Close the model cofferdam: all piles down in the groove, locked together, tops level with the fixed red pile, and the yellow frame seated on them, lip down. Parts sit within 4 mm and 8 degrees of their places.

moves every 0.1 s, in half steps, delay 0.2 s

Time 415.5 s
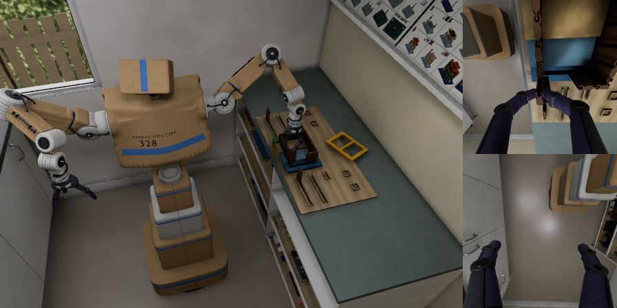C547 R342779452500600501596499528126t500426646i500574647e305688487 L572812552501598482597504524003t500510644i500490645e539703590

L498508501
L498508501
L498508501
L498508501
L499506503
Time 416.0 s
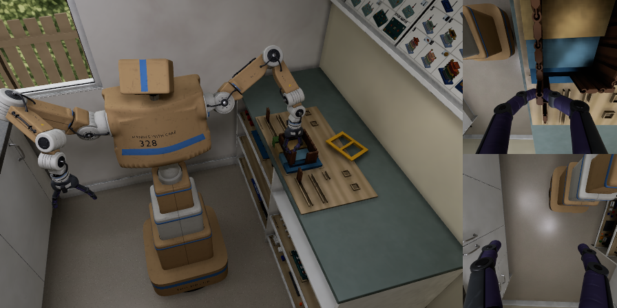C547 R342779452500600501596499528126t500426646i500574647e305688487 L572815552501598482597504524002t500510644i500490645e540705590

L497502502
hold
hold
hold
hold
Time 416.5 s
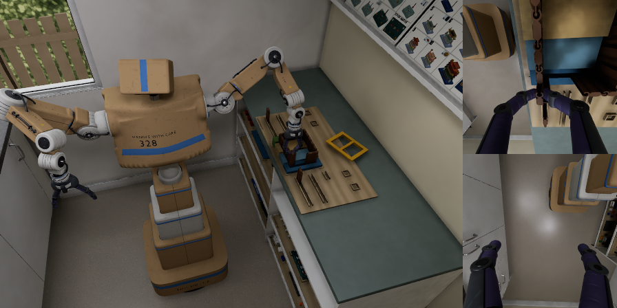C547 R342779452500600501596499528126t500426646i500574647e305688487 L572817552501598482597504524002t500510644i500490645e541706590

hold
L499498503
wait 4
L498498501
L498500501
L498502501
L498502501
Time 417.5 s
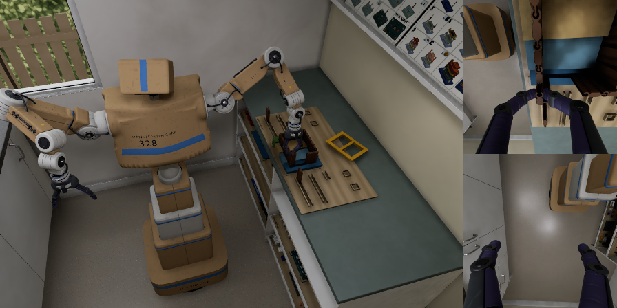C547 R342779452500600501596499528126t500426646i500574647e305688487 L573817552501598482597504524002t500510644i500490645e541706589

L498502501
L499502503
L498502504
L498504504t500483492i500527485
L499496503
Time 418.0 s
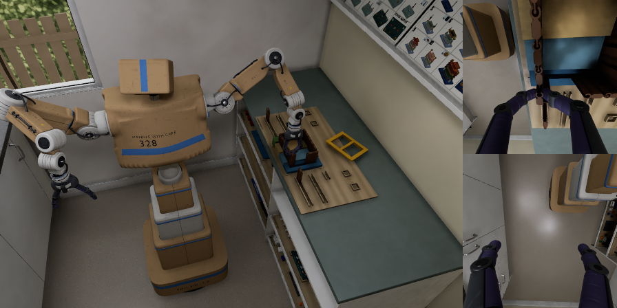C547 R342779452500600501596499528126t500426646i500574647e305688487 L573818552501598482597504524002t500509644i500490645e542707589

L499496503
hold
hold
hold
hold
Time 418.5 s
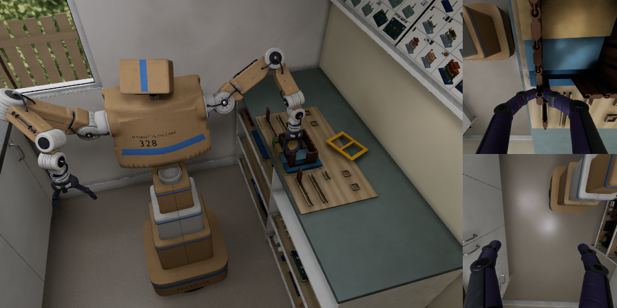C547 R342779452500600501596499528126t500426646i500574647e305688487 L573819552501598482597504524002t500510645i500491645e542707589

hold
hold
hold
hold
L497496502
hold
L497494502
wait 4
L498498501
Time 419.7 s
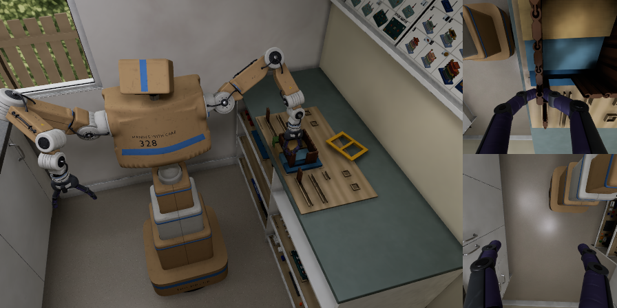C547 R342779452500600501596499528126t500426646i500574647e305688487 L572818552501598482597504524002t500510645i500491645e541707589

hold
L498500501
hold
L497500502
L498502504
L498498501
L498496501
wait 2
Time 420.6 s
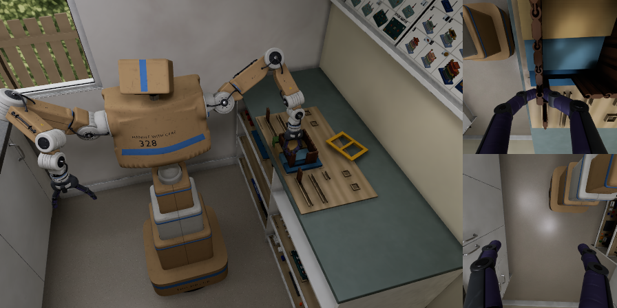C547 R342779452501600501596499528126t500426646i500574647e305688487 L572818552501598482597504524002t500510645i500491645e542707589

hold
hold
hold
L498498504
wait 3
L498498501
hold
hold
